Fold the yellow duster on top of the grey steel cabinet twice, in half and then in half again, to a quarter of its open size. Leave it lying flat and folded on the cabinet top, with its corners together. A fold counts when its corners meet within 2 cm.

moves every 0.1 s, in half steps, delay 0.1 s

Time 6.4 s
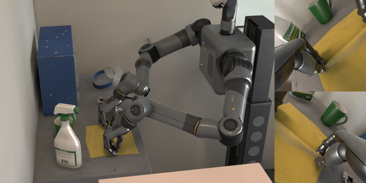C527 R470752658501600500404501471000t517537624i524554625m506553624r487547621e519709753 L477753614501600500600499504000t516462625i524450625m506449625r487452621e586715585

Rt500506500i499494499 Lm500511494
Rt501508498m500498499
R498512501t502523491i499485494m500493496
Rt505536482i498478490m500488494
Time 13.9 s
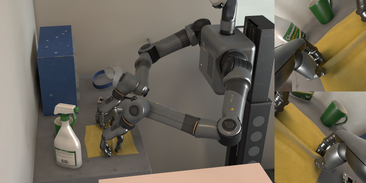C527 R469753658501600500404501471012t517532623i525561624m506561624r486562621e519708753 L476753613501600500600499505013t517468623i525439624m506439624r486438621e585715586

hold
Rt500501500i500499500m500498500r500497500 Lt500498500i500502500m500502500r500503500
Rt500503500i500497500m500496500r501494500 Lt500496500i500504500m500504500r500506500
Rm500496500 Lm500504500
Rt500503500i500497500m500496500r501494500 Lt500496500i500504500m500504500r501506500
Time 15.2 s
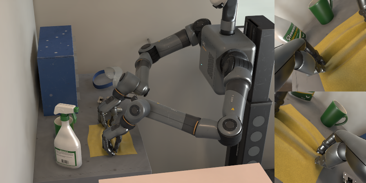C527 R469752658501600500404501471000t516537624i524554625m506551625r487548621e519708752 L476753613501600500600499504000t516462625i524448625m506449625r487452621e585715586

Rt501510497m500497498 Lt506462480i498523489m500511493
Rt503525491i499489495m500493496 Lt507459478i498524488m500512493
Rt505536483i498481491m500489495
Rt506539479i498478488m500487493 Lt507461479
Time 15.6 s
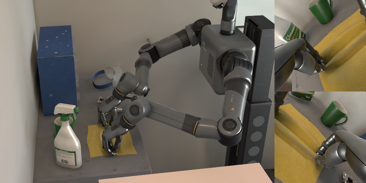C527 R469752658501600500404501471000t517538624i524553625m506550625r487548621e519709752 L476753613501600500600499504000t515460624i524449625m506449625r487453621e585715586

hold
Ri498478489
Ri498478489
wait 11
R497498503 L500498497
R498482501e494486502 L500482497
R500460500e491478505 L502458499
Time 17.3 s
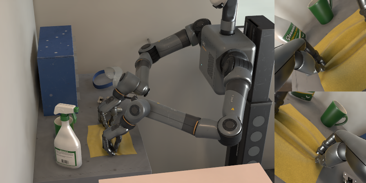C527 R469752658501600500404501471000t517540624i524553625m506550625r487548621e519708753 L476753613501600500600499504000t515460624i524449625m506449625r487453621e585715585

R507440502e490474503 L508438501500500503500
R517424504500500503500 L518424503
R526418507499500506500 L527418504498500504500
R540422508499500506500 L540422508498500504500
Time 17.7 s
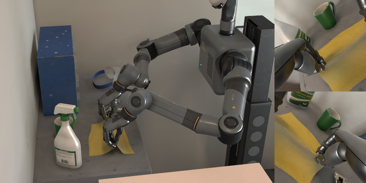C527 R470741658500600500404500471000t517540624i524553625m506550625r487548621e517704754 L478741613500600500600500505000t515459624i524449625m506449625r487453621e586711583

R553430510499500506500 L555430509499500506500
R566444513 L567444512499500506500
R574460514500500503500e497494513 L576460512498500504500e564472483
R574480514500500503500e499498511 L576480512
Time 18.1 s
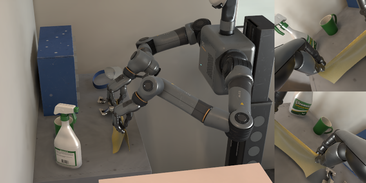C527 R481726660496600499404496471000t517540624i524553625m506550625r487548621e516701756 L488726615495600499600505505000t515459624i524449625m506449625r487453621e594705579

R566494513 L566494510500500500500
R538500508501500502500 L539500506
hold
hold
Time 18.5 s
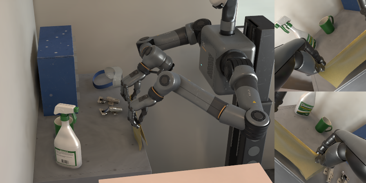C527 R494723663494600499404494471000t517540624i524553625m506550625r487548621e516701758 L501723618494600499600506505000t515459624i524449625m506449625r487453621e606703578

hold
hold
hold
R493514501503500485500 L493514498501500486500
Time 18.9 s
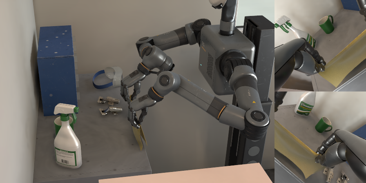C527 R494723662494600499404494471000t517540624i524553625m506550625r487548621e516701758 L501724618494600499600506505000t515459624i524449625m506449625r487453621e606703578

R479528497504500471500 L479528497505500472500
R458536493507500465500 L457534492507500465500
R440538490507500465500 L440536490507500465500
R429538487505500465500 L430536488507500465500
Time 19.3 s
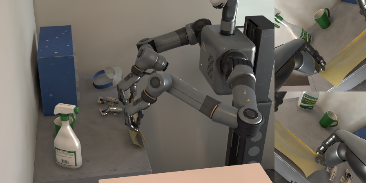C527 R490728662511599502405511471000t517540624i524553625m506550625r487548621e516702756 L498728617511599502599489505000t515459624i524449625m506449625r487453621e596700578

R424538488506500466500 L427538488506500466500m500513493
R426540489504500473500 L427540491505502475500
R430540488502500483500 L430542491503502482500
R437542490501500492500 L438544492
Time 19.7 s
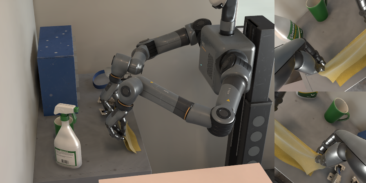C527 R476736659534594507410535472000t517540624i524553625m506550625r487548621e516700746 L483736614534594506594465504000t515459624i524449625m506449625r487453621e574703584

R444542492 L445544491
R455540493 L455542493
R464536494 L465536495
R473528496 L476528496
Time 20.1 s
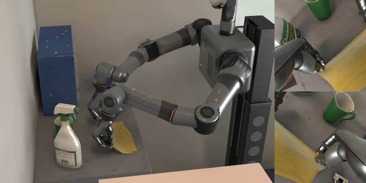C527 R464745658539592507412539472000t517540624i524553625m506550625r487548621e518698737 L471745612539592506592461503000t515459624i524449625m506448625r487453621e563705591

R482520497t505536480i498478489 L485520497t507463480m500513493
R489510499t503526488i499486493m500495496r500505501 L490510498t505474487i499514493m500506495r500495501
Rt501504497i500504499m500508499r499514501 L494502499500500500500t503497497i500497499m500493499r499486501
R497500500t500487500i502516501m500515500r498517500 L497498500t502514500i501485500m500488500r498483501
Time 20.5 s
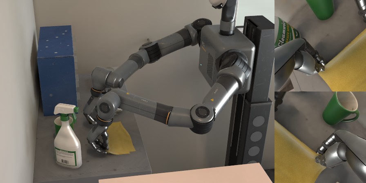C527 R460749657538592507412539472000t517540624i524553625m506551625r487549621e519698732 L467750612538592506592462503000t515459624i524449625m506448625r487451621e560706594

Rt500483501i501514500m500514500r499512500 Lt502517501i502483501m500486500r499488500
Rt500484501m500511500r499508500 Lt501517501i501485500m500489500r499491500
Rt500493500i500503499m500505500 Lt500507500i501494499m500495500
Rt500499500r500503500 Lt500501500i500500499
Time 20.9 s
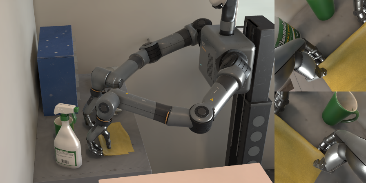C527 R459749657538592507412538472024t517527624i525568625m506566624r486566621e519698732 L467750611538592506592461503024t517473624i525432625m506433625r486435621e559706594

Ri500499500 Li500501500
R498498501 L498500501
R494494499 L494496499
R489488499 L489488499
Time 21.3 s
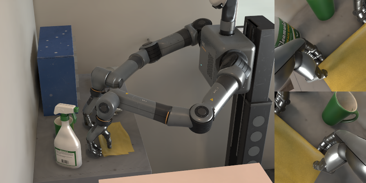C527 R459749657538592507412538472026t517526624i525568625m506568624r486568621e519698732 L466750612538592506592462503026t517475624i525432625m506432625r486431621e559706594

R490476498 L489476499
R495466497498500501500t500497500i500503500m500503500r500503500 L493468498t500503500i500497500m500497500r500497499
R503458500498498507500t500491500i501509500m500509500r499508500 L498472501501508502500t500505500i500495500m500495500r500495499
R514454504496496514500t500491500i501509500m500509500r499509500e483496551 L503480503502514506500
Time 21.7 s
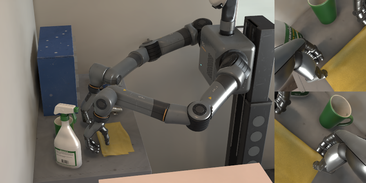C527 R457744656537593506412537472029t517524624i526570625m506570624r485570621e519695730 L464745611538592506592462503029t517476624i526430625m506430625r485430621e557704595

R533452514493494519500e481512584 L502480506504522507500r500498500
R552450525491492523500 L503480510504526507500
R565454540488490526500 L506480516505530506500
R573462553487488529500 L508480519505534509500
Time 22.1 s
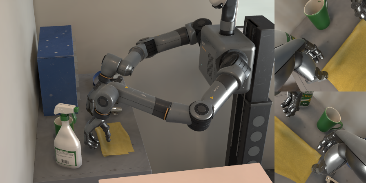C527 R465733659521598502408521466044t517516624i526577625m506578624r485578621e516697746 L465741613534594502593466486036t517479624i526427625m506427625r485427621e558703594

R574474566489488530500 L510482521506534510500
R571482576489488530500 L509484524506534510500
R564490582489488530500 L509488526506536508500
R556494589487488529500e550520625 L510492528506536508500
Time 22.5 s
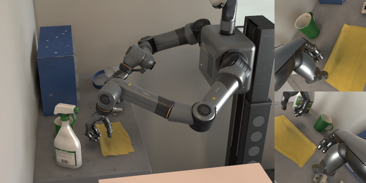C527 R479728674497600494410495457045t517516624i526577625m506578624r485578621e519705771 L466737617528596498588474461036t517479624i526427625m506427625r485427621e560703593

R547498591487490529500e563514625 L510494528506536510500
R539500590487490529500e575510617 L510496528506536510500
R530502574491492523500e571502597 L510498528506534508500
R521504553496494517500 L510500528506534508500
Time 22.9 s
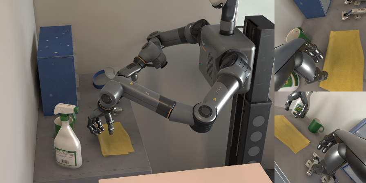C527 R488727692476596484417472452045t517516624i526577625m506578624r485578621e532708797 L468736623520598496576481437036t517479624i526427625m506427625r485427621e561704592

R507506533498496510500 L509502524506536510500
R505486503496498501500 L496490517496492498500
R505488506 L493490504
R501496504497500500500
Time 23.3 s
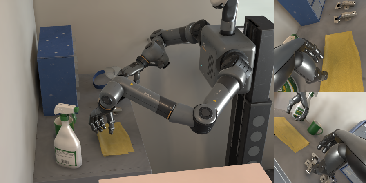C527 R490727693474595483419468451045t517516624i526577625m506578624r485578621e536708802 L469736624518598495572483432036t517479624i526427625m506427625r485427621e561705593

L501498507500500500500
L501496507500500500500
R500502503 L500498503
R500500497
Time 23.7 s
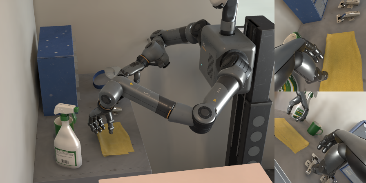C527 R490726692473595482419468451045t517516624i526577625m506578624r485578621e536708802 L469736625519598496572483433036t517479624i526427625m506427625r485427621e560705593

R501498489 L500498503
R500498484 L500500500
hold
hold
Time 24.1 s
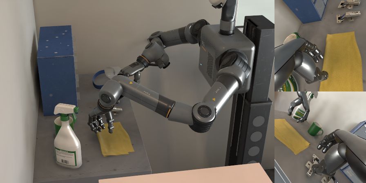C527 R490726691474595481419468451045t517516624i526577625m506578624r485578621e535709800 L468736625519598495572483433036t517479624i526427625m506427625r485427621e560705593

hold
hold
R487498503502506496500 L514500491500498503500
R473498502504512492500 L530502477498498507500
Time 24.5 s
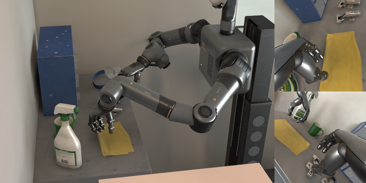C527 R490725690474595482419468451045t517516624i526577625m506578624r485578621e534709799 L469736625519598496573483433036t517479624i526427625m506427625r485427621e561705593

R459494503505518488500 L549508462498496510500
R448492510508522485500 L563512450496494511500
R442490517510526481500 L570518447496494514500
R442490525510526481500 L570524447496494514500
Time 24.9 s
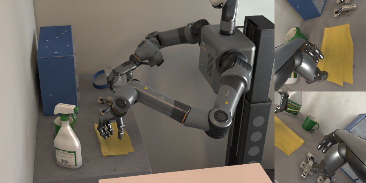C527 R481724692482598489410479462045t517516624i526577625m506578624r485578621e530707794 L480738616511599494576488436036t517479624i526427625m506427625r485427621e574706585

R446488529509526482500 L565534450497494513500
R453490531507524484500 L555542459496496511500
R465492527507518486500 L535544473496496508500
R475494521506512492500e491482495 L515536487497498505500
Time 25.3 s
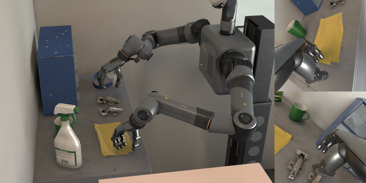C527 R470722699494600497402494479045t517516624i526578625m506578624r485578621e525703789 L492746606502600492579494439036t517479624i526427625m506427625r485427621e595706579

R486496512503506497500 L505522496
L500508500500500500500
R501500502
hold
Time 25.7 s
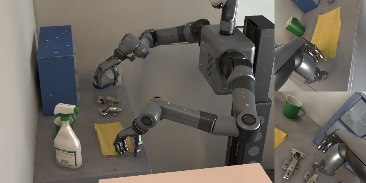C527 R468722701497600499402496483045t517516624i526577625m506578624r485578621e524701788 L493750605500600491580495440036t517479624i526427625m506427625r485427621e599707579

hold
hold
L503510500
L504518499
L504518499
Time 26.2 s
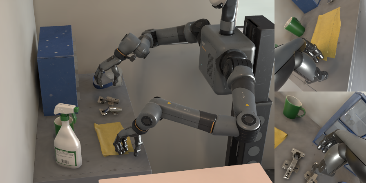C527 R468722701496600499402496483045t517516624i526577625m506578624r485578621e524701788 L493750605500600491580495440036t517479624i526427625m506427625r485427621e599707580

L502512499
L503508500
L507504502
L514504504
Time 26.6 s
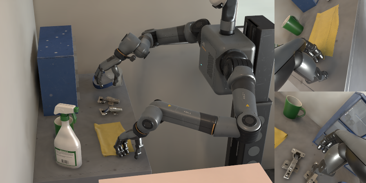C527 R468722701496600499402496483045t517516624i526577625m506578624r485578621e524701788 L494753605500600491580495440036t517479624i526427625m506427625r485427621e600708580

L517504504
L521504506
L522504508
hold
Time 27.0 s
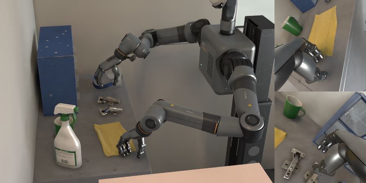C527 R468722701496600499402496482045t517516624i526577625m506578624r485578621e524701788 L497753606500600491580495440036t517479624i526427625m506427625r485427621e603707579

L506504501
hold
hold
R509502482
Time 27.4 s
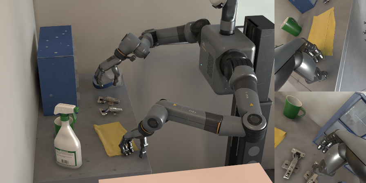C527 R468722701496600499402496483045t517516624i526577625m506578624r485578621e524701788 L499753607500600491580495440036t517479624i526427625m506427625r485427621e605707579

R520506462500500497500
R534510438499498496500
R543514420499496496500 L502504499
R546516409500494497500
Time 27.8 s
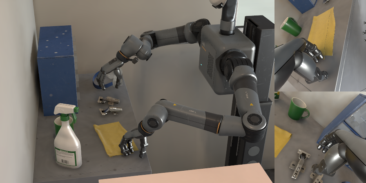C527 R472723693498600499402498482045t517516624i526577625m506578624r485578621e522702783 L499753607500600491580495440036t517479624i526427625m506427625r485427621e605707579

R548518408500494497500e482504429
R549520409499494496500e487502428
R549524409499494496500e492506425
R548528411499496496500e497508424 Li500501501
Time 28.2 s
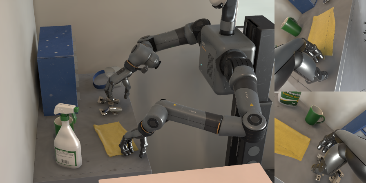C527 R482727674501600499402501478045t517516624i526578625m506578624r485578621e518704767 L499753607500600491580495440036t517479624i526427625m506427625r485427621e605707579

R548532411499496496500
R548538413499494496500
R544544416499494496500
R539554425499496496500
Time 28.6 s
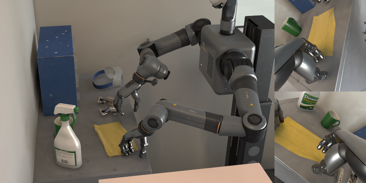C527 R493734655504600499403504475045t517516624i526578625m506578624r485578621e518706751 L499753607500600492580495440036t517479624i526427625m506427625r485427621e605707579

R533558436499496496500
R524550457497496497500 Li500500499
R514540476e508510485
R505536491e503506495
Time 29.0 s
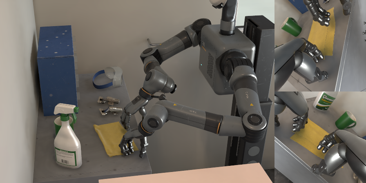C527 R500745641508600499404507472045t517516624i526577625m506578624r485578621e522709739 L499753607500600492580495440036t517479624i526427625m506427625r485427621e605707579

R502530496500498500500
R500524500
R500516500
L503504500
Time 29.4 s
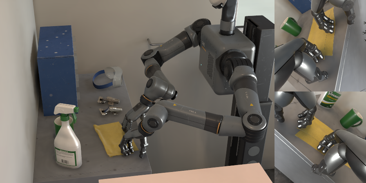C527 R501752640508600499405507471045t517516624i526577625m506578624r485578621e522711739 L499753607500600492580495440036t517479624i526427624m506427625r485427621e605707579

L504504502
L508504504
L514504507
Rm500500501 L516504507i500499501
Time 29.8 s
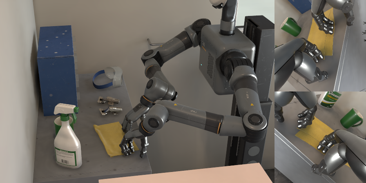C527 R501752639507600499405506471044t517516624i526577625m506577624r485578621e522711739 L500753607500600491580495440036t517479624i526428624m506427625r485427621e605707579

L515504506
L509504505
hold
Li500499500
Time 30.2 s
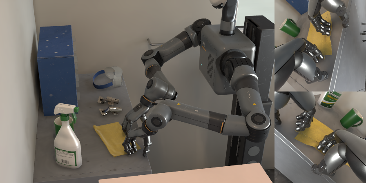C527 R501752639507600499405506471045t517516624i526577625m506577624r485578621e522711739 L503753609499600492580495440036t517479624i526427625m506427625r485427621e608706579

Rm500501501
hold
R500492500 L502504499i500499500
R497480503t500503500i500497500m500498501r500497500
R492474515t500504500m500498500r501493500
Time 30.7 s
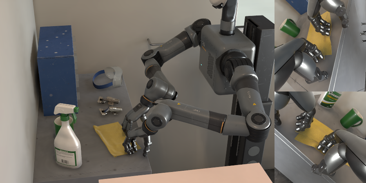C527 R501752640507600499405507471045t517516624i526577625m506578625r485578621e522711739 L503753609500600492580495440036t517479624i526427625m506427625r485427621e608706579

R484474531503502500500t501516497i499491498m500494498
R472478554504502502500t500501500i500499500m500498499r500498500
R464480572504500502500t500510498i500494499m500495499r500495500
R457486583505500503500t499495501i500502501m500500501r500501500e487490571 L500504500
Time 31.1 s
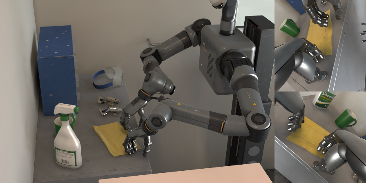C527 R497746646507600500404506472030t518526622i526571624m506573624r485572621e521709744 L503753609500600492580495440036t517479624i526427625m506427625r485427621e608706579

R457496586507502502500
R458506584507502502500
R462512576507502502500
R472520554
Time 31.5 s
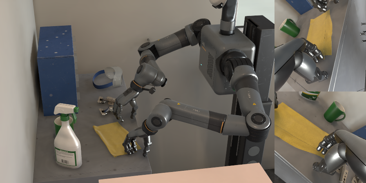C527 R489745664505600504404506473034t516522623i526573625m506573625r485573621e519709759 L503753609500600492580495440036t517479624i526427625m506427625r485427621e608706579

R483524530
R493528514503500500500
R498526504
R500520500
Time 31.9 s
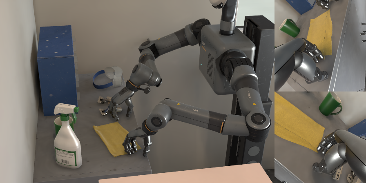C527 R484750673504600506404505473035t516521623i526573625m506573625r485573621e520710766 L503753609500600492580495440036t517479624i526427625m506427625r485427621e608706579

R499514498
L500504497
R502506499500500500500 L501504492
L501504486
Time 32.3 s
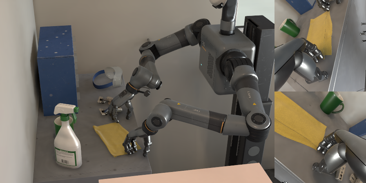C527 R484752673503600506404505473034t516521623i526572625m506573625r485573621e521711766 L503753609500600492580495440036t517479624i526427625m506427625r485427621e608706579

Ri500502500 L502504483
R500506500 L500504482
R500504500 L502502483i500501500
R500492500 L501490489
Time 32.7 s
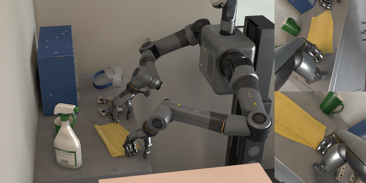C527 R484752673503600506404505473035t516521623i526572624m506573625r485573621e521711766 L503753606500600492580495440037t517479624i526426625m506427625r485427621e609706579

R500480500t500503500i500499500m500496499r500497500e493484501 L500478497t500496500i500503500m500503500r500502500
R492478496t500504500i500496500m500495499r500496500 L498472510500506500500t500498500i500501500m500501500r501506500
R486486493498502501500m500496500r500496500 L498474525503514500500t501489498i500505499m500503499r501506500
R476490486496502501500i500499500m500499500r500496500 L493478545504524499500t500498500i500502500m500503500r500501500
